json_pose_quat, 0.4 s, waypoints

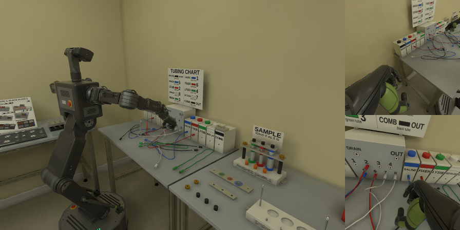R 397 -478 955, 15 42 -90, 83 -55 -12, 17, tips 17 24 106, 17 70 108, 6 43 74, -10 40 66, -21 39 60. L 424 376 1069, -25 -36 -90, -82 57 0, 17, tips 17 -25 106, 17 -70 108, 6 -43 74, -10 -41 66, -21 -39 60. Base. Camera -628 -1280 1445, 77 57 -28, 59 -81 -1
{"right": {"position": [0.397, -0.478, 0.955], "rotation": [0.155, -0.863, -0.450, -0.168], "gripper": 0.017, "thumb": [0.017, 0.024, 0.106], "index": [0.017, 0.070, 0.108], "middle": [0.006, 0.043, 0.074], "ring": [-0.010, 0.040, 0.066], "little": [-0.021, 0.039, 0.060]}, "left": {"position": [0.424, 0.376, 1.069], "rotation": [0.199, 0.450, -0.865, 0.104], "gripper": 0.017, "thumb": [0.017, -0.025, 0.106], "index": [0.017, -0.070, 0.108], "middle": [0.006, -0.043, 0.074], "ring": [-0.010, -0.041, 0.066], "little": [-0.021, -0.039, 0.060]}, "base": [0.000, 0.000, 0.000]}

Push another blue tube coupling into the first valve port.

{"right": {"position": [0.367, -0.442, 0.948], "rotation": [0.150, -0.729, -0.647, -0.168], "little": [-0.021, 0.039, 0.059]}, "left": {"position": [0.424, 0.375, 1.069], "thumb": [0.017, -0.024, 0.107]}, "base": [-0.002, 0.002, 0.000]}
